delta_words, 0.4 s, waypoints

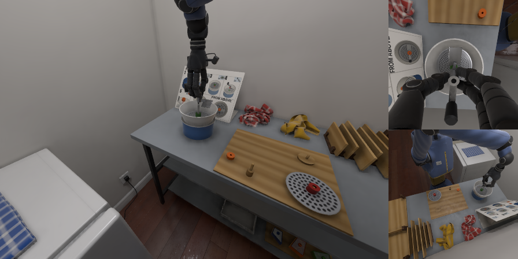R 22 212 590, 4 100 0, -53 2 -85, 9, tips 0 -18 176, 15 14 177, -15 12 177. Base. Head 15 35. Camera 428, 0 58 82, 100 0 0

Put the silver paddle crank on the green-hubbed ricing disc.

R left 1 down 11 away 1 close 9t500520490i500483492m500486494 B500500500
